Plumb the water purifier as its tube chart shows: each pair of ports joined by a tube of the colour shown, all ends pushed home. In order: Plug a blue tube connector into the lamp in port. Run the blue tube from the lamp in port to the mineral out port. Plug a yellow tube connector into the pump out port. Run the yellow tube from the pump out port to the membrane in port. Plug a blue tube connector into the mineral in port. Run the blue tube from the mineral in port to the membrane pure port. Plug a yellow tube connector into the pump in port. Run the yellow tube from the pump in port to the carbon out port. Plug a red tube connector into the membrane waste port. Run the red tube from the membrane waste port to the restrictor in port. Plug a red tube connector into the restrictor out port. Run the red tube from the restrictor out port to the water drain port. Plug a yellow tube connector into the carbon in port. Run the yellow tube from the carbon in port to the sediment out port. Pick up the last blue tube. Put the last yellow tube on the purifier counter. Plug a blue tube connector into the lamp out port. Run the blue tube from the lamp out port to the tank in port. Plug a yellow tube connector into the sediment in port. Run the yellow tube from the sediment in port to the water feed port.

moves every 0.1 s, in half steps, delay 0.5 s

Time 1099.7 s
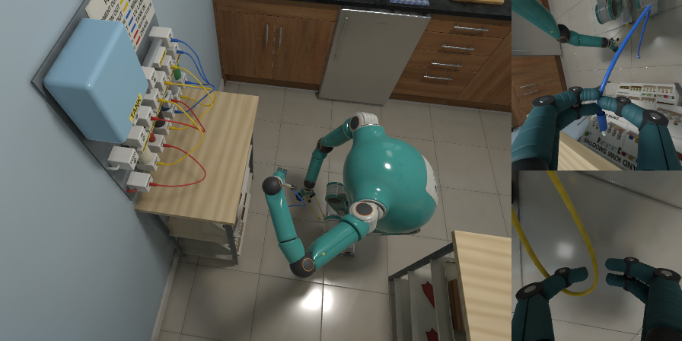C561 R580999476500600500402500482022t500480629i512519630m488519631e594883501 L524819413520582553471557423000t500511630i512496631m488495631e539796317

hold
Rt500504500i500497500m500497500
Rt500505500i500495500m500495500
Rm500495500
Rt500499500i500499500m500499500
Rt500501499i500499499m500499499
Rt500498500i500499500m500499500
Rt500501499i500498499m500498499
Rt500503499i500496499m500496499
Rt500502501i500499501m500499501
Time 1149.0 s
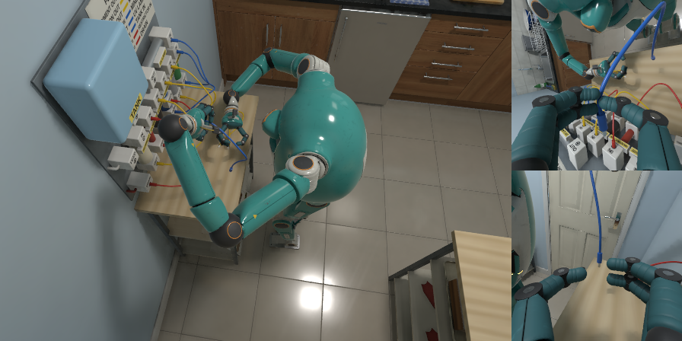C561 R473783431506512401404473491025t500478629i512520631m488520631e512775549 L459712411525571566475570433000t500511630i512496631m488495631e478711320

R502504457
R501506461e472494476
R501506468
R502504476
R503502484
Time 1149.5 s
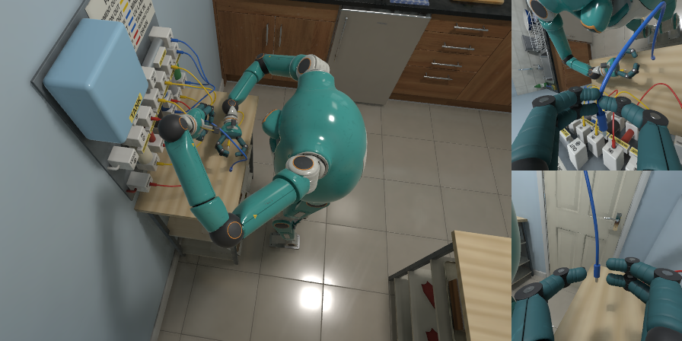C561 R473783418506511401404475491025t500478629i512520631m488520631e504776541 L459712411525571566475570433000t500511630i512496631m488495631e478711320

hold
hold
hold
R501500497511504500500
R501498496517506500500
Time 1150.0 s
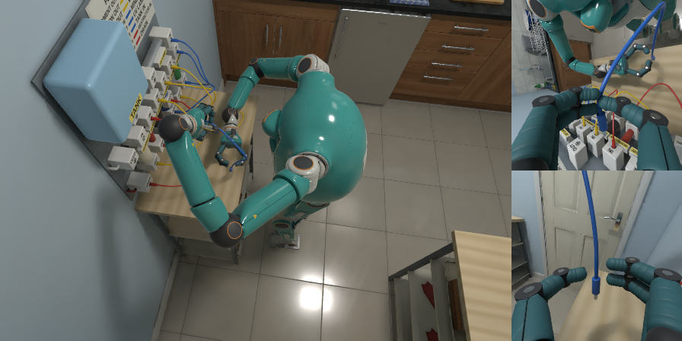C561 R473784410506511401404475491025t500478629i512520631m488520631e498776536 L459712411525571566475570433000t500511630i512496631m488495631e478711320

R500498494513504500500
R501502496504500501500
hold
hold
hold
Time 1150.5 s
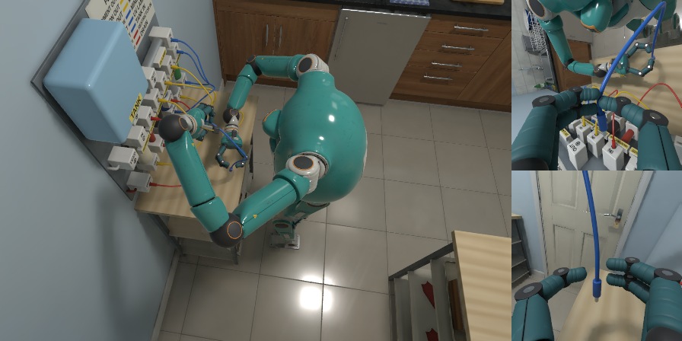C561 R473784409503518402404475492025t500478629i512520631m488520631e494768537 L459712411525571566475570433000t500511630i512496631m488495631e478711320

hold
R499500498t500505501i500495500m500495500
hold
R501498497t500504500i500495500m500495500
Rt500504500i500495500m500495500
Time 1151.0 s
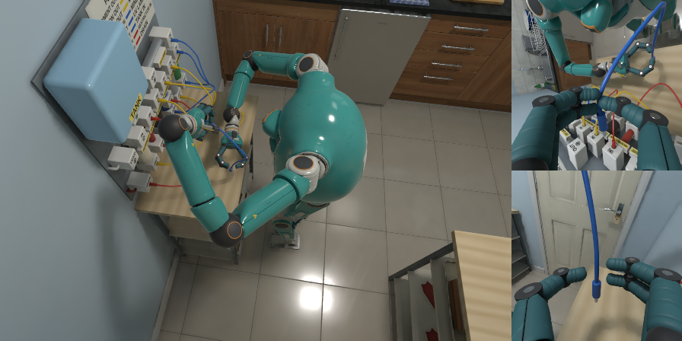C561 R473784408503519402404475492025t500478629i512520631m488520631e492765537 L459712411525571566475570433000t500511630i512496631m488495631e478711320

R500500500i500495500m500495500
Rt500503500i500495500m500495500
Rt500504500i500495500m500495500
Rt500504500i500495500m500495500
Rt500504500i500495500m500495500
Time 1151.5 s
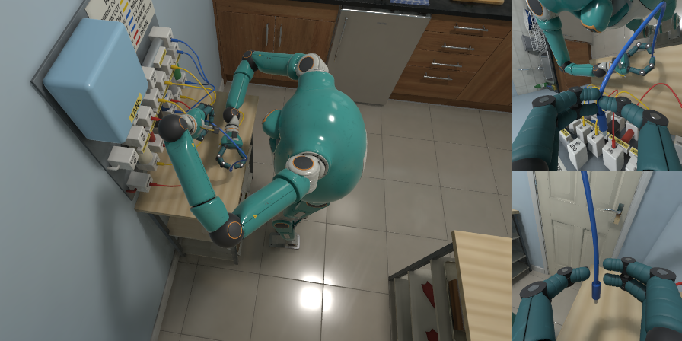C561 R473784408503519402404475492014t500483630i512515631m488515631e492765536 L459712411525571566475570433000t500511630i512496631m488495631e478711320

Rt500504500i500494500m500495500
Rt500505499i500494499m500494499
Rt500501499i500493499m500494499
Ri500497498m500493498
Rt500505497i500496497m500496497
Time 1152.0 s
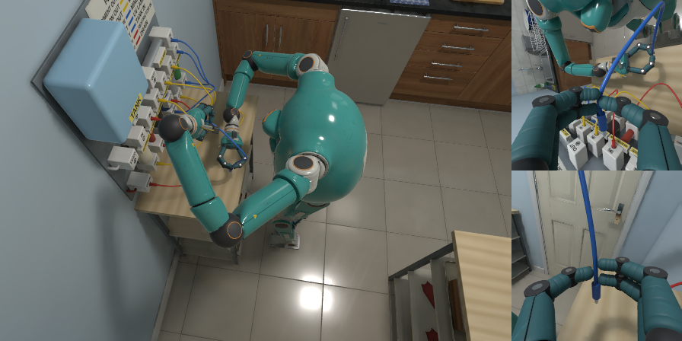C561 R473784408503519402404475492004t500488630i512509632m488508631e492765536 L459712411525571566475570433000t500511630i512496631m488495631e478711320

Rt500508495i500495496m500496496
Rt500510494i500493495m500495495
Rt500509495m500494496
hold
hold
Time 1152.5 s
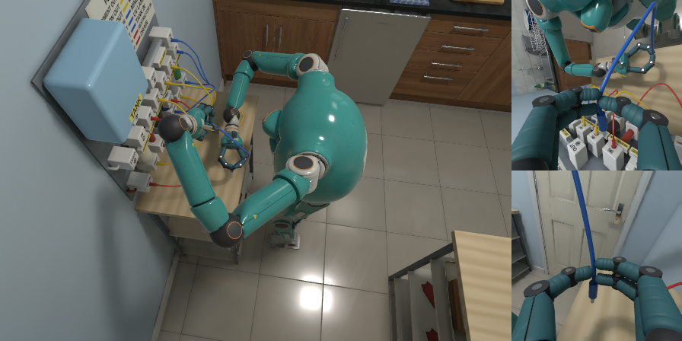C561 R473784408503519402404475492002t500486631i512506632m488505632e492765536 L459712411525571566475570433000t500511630i512496631m488495631e478711320

hold
hold
hold
hold
hold
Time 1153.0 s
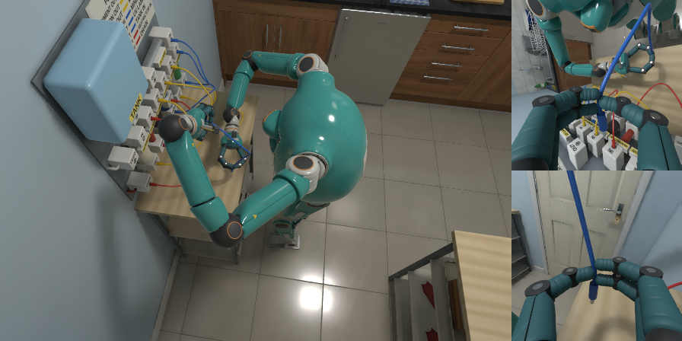C561 R473784408503519402404475492000t500489630i512505631m488505631e492765536 L459712411525571566475570433000t500511630i512496631m488495631e478711320

hold
hold
hold
hold
hold
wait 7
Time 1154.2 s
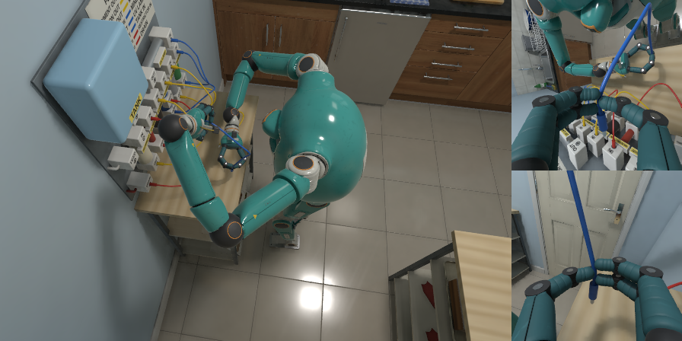C561 R473784408503519402404475492000t500489630i512505631m488505631e492765536 L459712411525571566475570433000t500511630i512496631m488495631e478711320

hold
hold
hold
hold
hold
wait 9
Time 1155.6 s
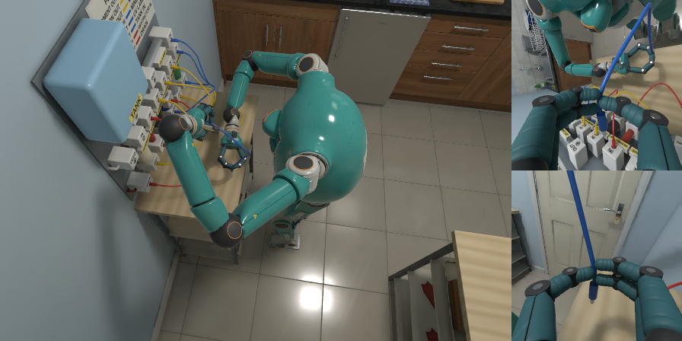C561 R473784408503519402404475492000t500489630i512505631m488505631e492765536 L459712411525571566475570433000t500511630i512496631m488495631e478711320

hold
hold
hold
hold
hold
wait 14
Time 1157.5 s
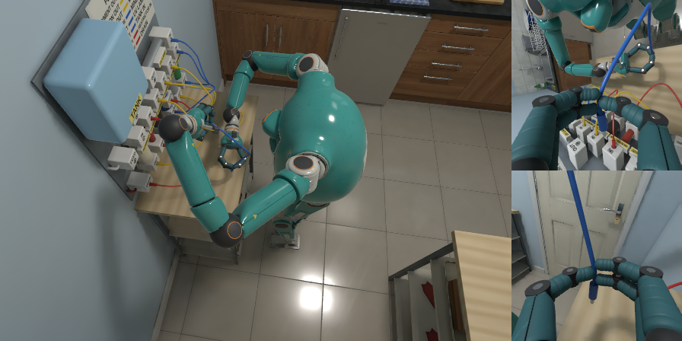C561 R473784408503519402404475492000t500489630i512505631m488505631e492765536 L459712411525571566475570433000t500511630i512496631m488495631e478711320

hold
hold
hold
hold
hold
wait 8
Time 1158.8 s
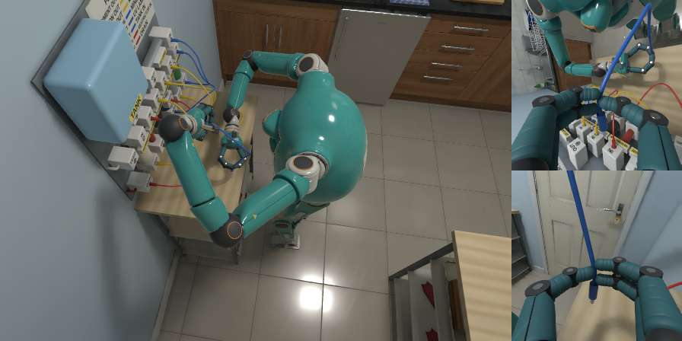C561 R473784408503519402404475492000t500489630i512505631m488505631e492765536 L459712411525571566475570433000t500511630i512496631m488495631e478711320

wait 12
R501494508503498503500
R502490518506494506500
R501484527509490507500
R499480532510488511500
R498474537512486515500 L497500499504500499500
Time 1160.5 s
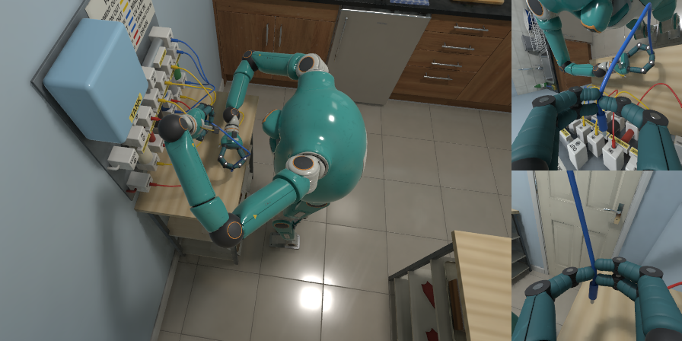C561 R473784408503519402404475492000t500489630i512506631m488505631e492765536 L459712411525571566475570433000t500511630i512496631m488495631e478711320

R497472539514484514500 L494500496508498499500
R497470539514484514500 L491500493512498498500
R496472537514484514500 L488500489514498497500
R496472537514484516500 L486500490516496498500
R496470536514484516500 L486500490518496498500
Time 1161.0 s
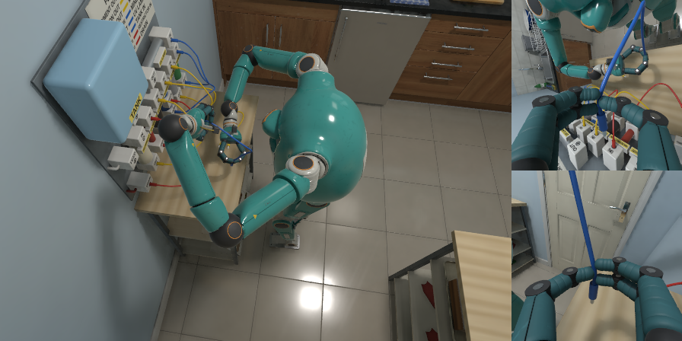C561 R473781414509527404407469482000t500489630i512506631m488505631e493757541 L459712411525571566475571434000t500511630i512496631m488495631e478711319

R496468531512484517500e499454509 L484502491520498497500
R495466529512484517500 L485502493520498497500
R494466530514486516500 L483502495520496497500
R494466530512486517500 L484502497520496497500
R493466528512486517500 L485502499518498498500
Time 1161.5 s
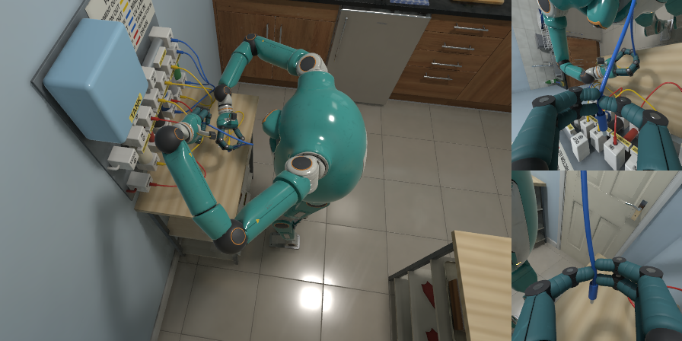C561 R473773425518542411416459464000t500489630i512506631m488505631e493746546 L456712409524561575478579443000t500511630i512496631m488495631e481715314

R493464528512486517500 L485502501518496498500
R492462526513484519500 L484504502521496499500
R492464526513484519500 L484504502521496499500
R490464525510486518500 L484506503519496500500
R489464523510486518500 L485506505519496500500
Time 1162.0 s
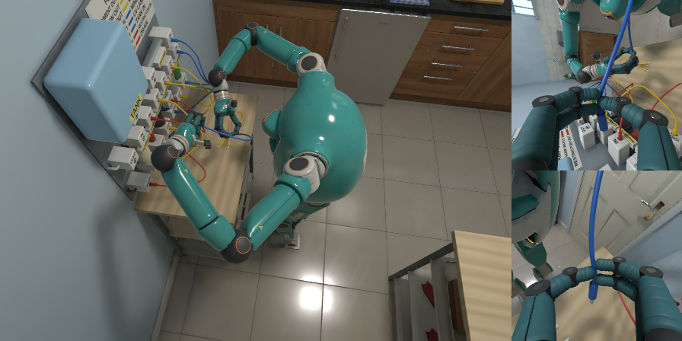C561 R472764434522556420429452448000t500489630i512506631m488505631e493735547 L451712408523545586482589458000t500511630i512496631m488495632e484721311

R489464523512486517500 L486506507519494500500
R486462522513486519500e499460492 L486506507520494502500
R486462522513486519500 L486506507520496502500
R486464522513486519500 L484508508519496500500
R483466519511486519500 L482508509519496500500
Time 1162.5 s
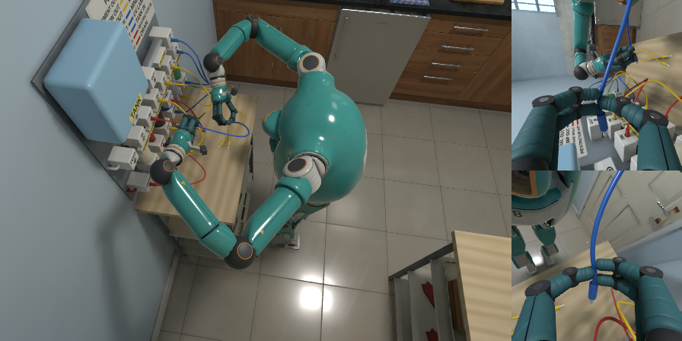C561 R469754441522568430446449433000t500489630i512506631m488505631e493726546 L447712409520528594485596475000t500511630i512496631m488495632e486727308

R481466517511488519500 L484508508519496500500
R477466519513488519500 L484508508519494500500
R472466518513490519500 L484510508520494502500
R470466517511492519500 L482510509522496501500
R466466518509492520500 L480508509519496500500
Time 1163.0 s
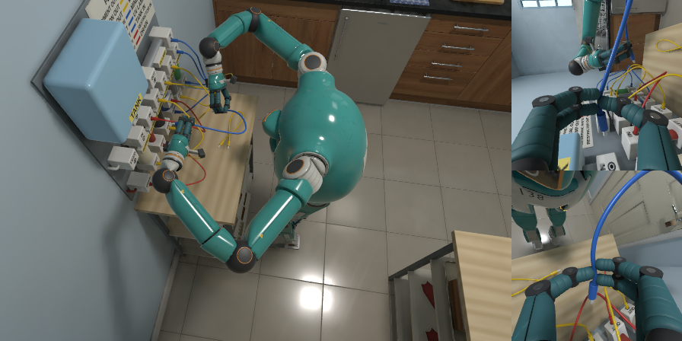C561 R466744448517579442465449421000t500489630i512506631m488505631e493717544 L442714411516510598485599492000t500511630i512496631m488495632e486735308

R462468518509492520500 L478508510519496500500
R461470516510494518500e498472484 L478506510519496500500
R459474515510494518500 L474506509517496500500
R456478513508494516500 L472504510513496502500
R453484512507496514500 L470506511511496500500
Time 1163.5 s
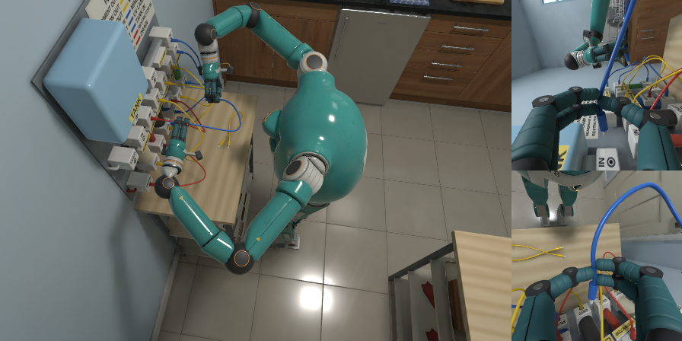C561 R458735453507588452482454413000t500489630i512506631m488505631e492709540 L438716414512491599485598511000t500511630i512496631m488495632e484746310

R452486513507496514500 L472504510
R451490511505496513500 L471502508
R450494509503498509500 L471502508502500499500
R448498510504498505500 L471504508
R448498508501498504500 L470502506
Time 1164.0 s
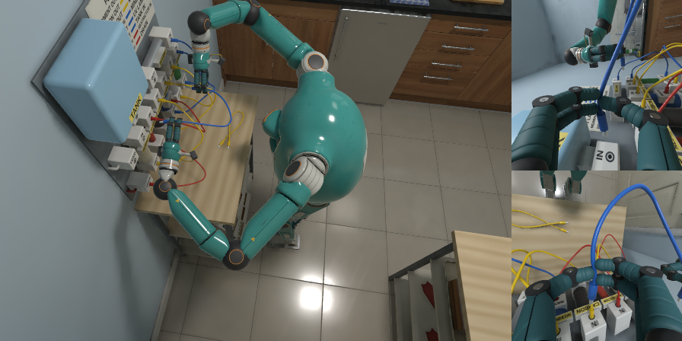C561 R446728458495592460495460409000t500489630i512506631m488505631e490704535 L430717417508476597484596525000t500511630i512496631m488495632e480756316

R454498508501500504500e490494478 L474500505
R462498507 L479500505
R473498503 L484500503
R482502502 L488502502
R490500501
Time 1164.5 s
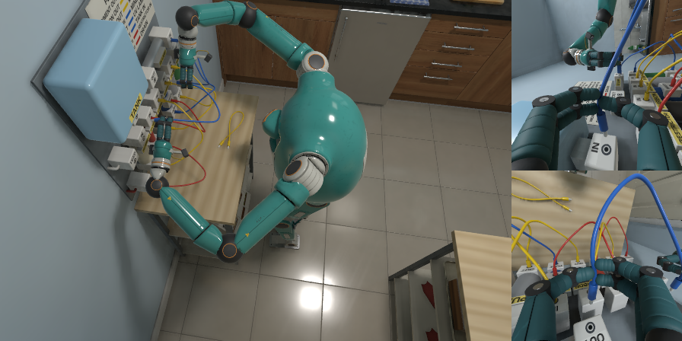C561 R432726461489593464501464407000t500489630i512506631m488505631e486704529 L422718419508474596484595527000t500511630i512496631m488495632e475756322

hold
hold
hold
hold
hold
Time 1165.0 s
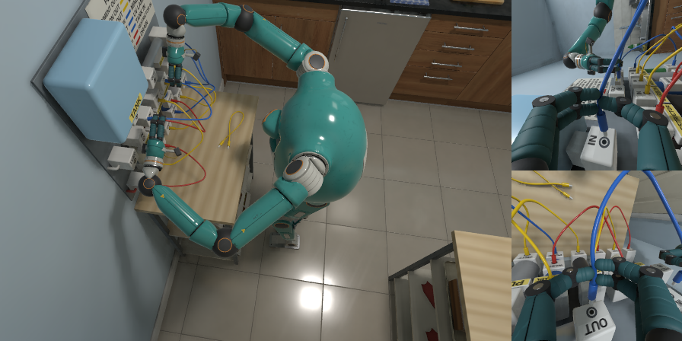C561 R424726463488593464501464407000t500489630i512506631m488505631e484703525 L417718420508474596485595527000t500511630i512496631m488495632e473756325

R498500501
R496500499
R493502498500498500500
R491502499
R489502500
R489502500500498500500
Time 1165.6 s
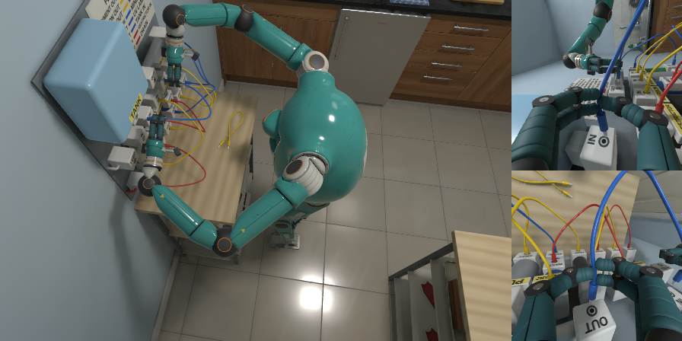C561 R424725463487593464501464407000t500489630i512506631m488505631e484703525 L417718420507474596485595527000t500511630i512496631m488495632e473756325

R489502500
R489502500
R492500501501498502500
R492500501
R492500501500500500500
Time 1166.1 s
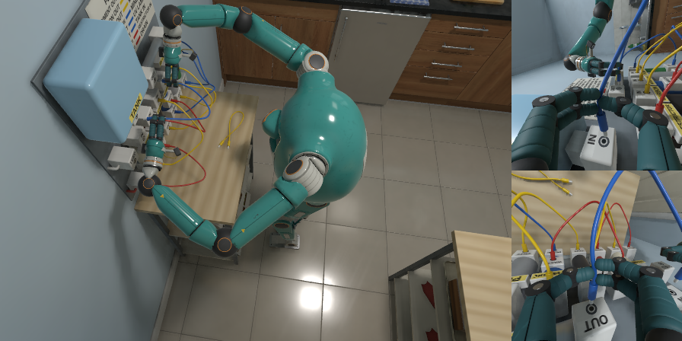C561 R421726463488592464502464407000t500489630i512506631m488505631e483704523 L417718420507474596485595527000t500511630i512496631m488495632e473756325

R492500501
R490500501
R492500503
R496500501
hold
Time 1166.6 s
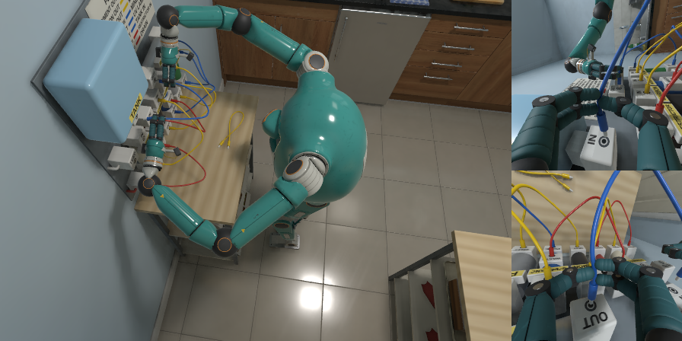C561 R419726463488592464503464407000t500489630i512506631m488505631e482704521 L418718420507474596484595527000t500511630i512496631m488495632e473756324

hold
R498500501
R496500501
R492500503
R490500501
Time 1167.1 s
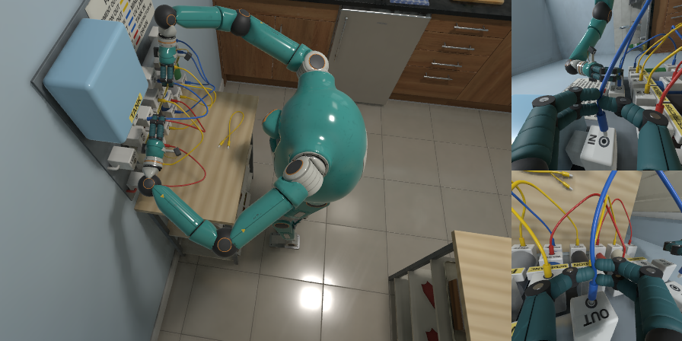C561 R417726463488592464503464407000t500489630i512506631m488505631e482704520 L418718420507474596484595527000t500511630i512496631m488495632e473756325

R490500501
R491500503 L498500501
R491500503
R491498503
R489500504
R489500504
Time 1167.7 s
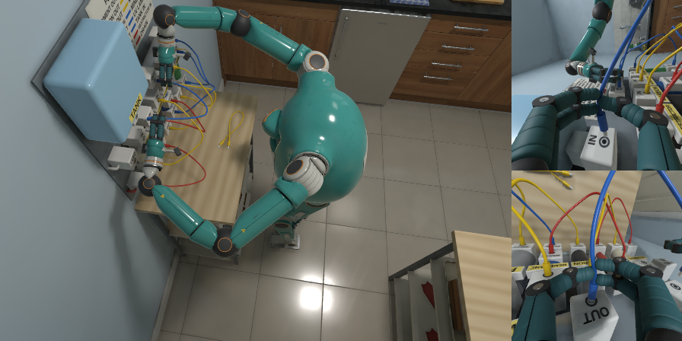C561 R416726463488592464503464407000t500489630i512506631m488505631e481704519 L418718420507474596484595527000t500511630i512496631m488495632e473756325

R489500504
R489500504
R487502505
R487502505
hold
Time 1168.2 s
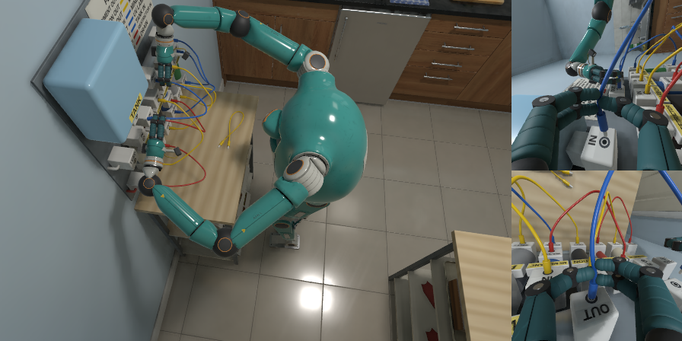C561 R415726463488592464503464407000t500489630i512506631m488505631e481704517 L418718420507474596484595527000t500511630i512496631m488495632e473756325

R491500503
R489500504
R488502502
R486502503
hold
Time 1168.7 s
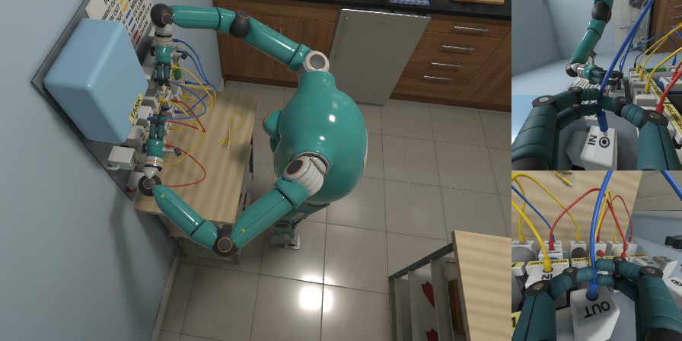C561 R414726464488592464503464407000t500489630i512506631m488505631e480704517 L418718420507474596484595527000t500511630i512496631m488495632e473756325

R487502505
R485502505
hold
hold
hold
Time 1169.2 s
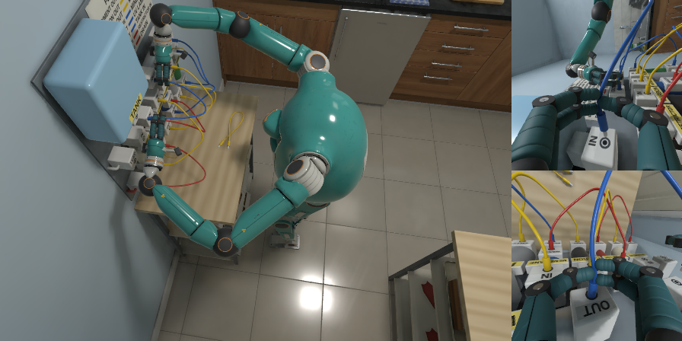C561 R414725464488593464504464407000t500489630i512506631m488505631e480703516 L418718420508474596484595527000t500511630i512496631m488495632e473756325

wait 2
R489502504
R499502503
R505502502
R509502501
R510500499
R510500499t500507496i500494497m500495497
hold
R506500498m500494497
hold
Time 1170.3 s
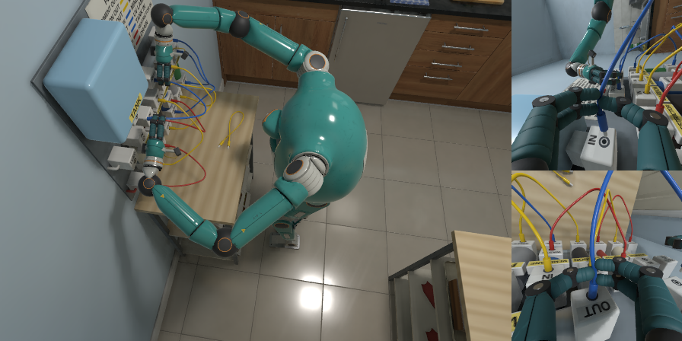C561 R415726464487592464503464407000t500489630i512506631m488505631e481704518 L417718420507474596485595527000t500511630i512496631m488495632e473756325

hold
R504500499
hold
hold
R502500499
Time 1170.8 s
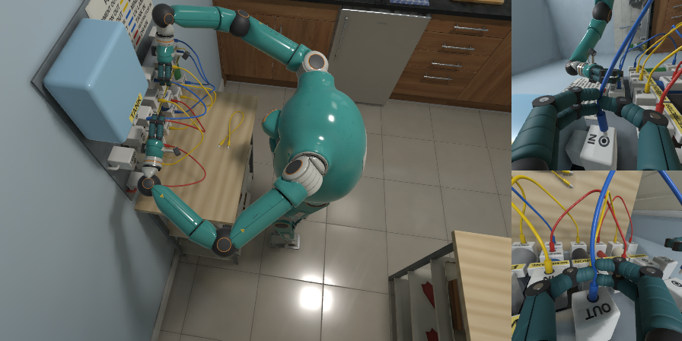C561 R415726464488592464503464407000t500489630i512506631m488505631e481704519 L417718420507474596484595527000t500511630i512496631m488495632e473756325

hold
hold
hold
R500500500
hold
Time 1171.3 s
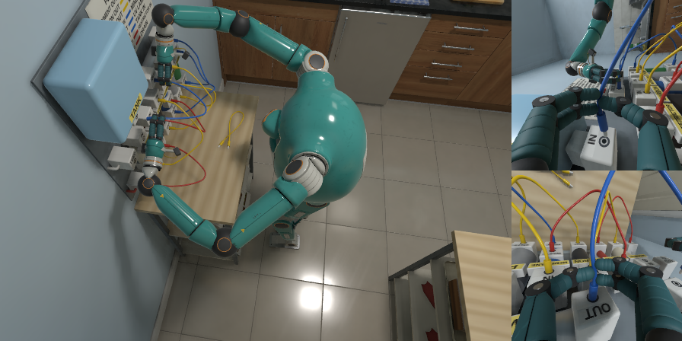C561 R415726464488592464503464407000t500489630i512506631m488505631e481704518 L417718420507474596485595527000t500511630i512496631m488495632e473756325

hold
hold
hold
R504500499t500506496i500496497m500496497
R506500498t500500498i500503498m500503499
Rt500494499i500510499m500510500
